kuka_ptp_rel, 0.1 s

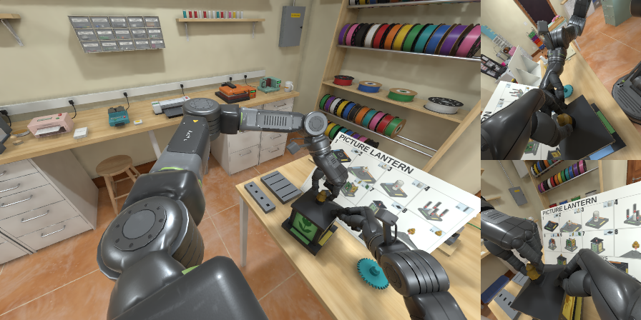R joints 43 7 -59 94 29 -47 81, 462 193 1016, -10 82 -56, 99 12 1, 0, tips 8 53 120, 18 42 123, 6 44 72, -10 40 66, -21 39 59. L joints 96 60 -100 93 124 -63 -59, 455 246 1052, 0 0 -100, -13 99 0, 10, tips 21 -30 124, 15 -65 126, 7 -45 63, -10 -42 56, -22 -41 51. Torso joints 375. Base. Head 57 38. Camera 40 73 1480, 42 66 -62, 84 -54 0

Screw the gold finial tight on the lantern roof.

L: PTP_REL {A1 0.00, A2 0.04, A3 0.01, A4 0.08, A5 -0.06, A6 0.08, A7 0.12}
L: GRIP(11.0)
L: SET_thumb({thumb_x -0.5, thumb_y 1.1, thumb_z 0.2})
L: SET_index({index_x -0.1, index_y -1.4, index_z 0.2})
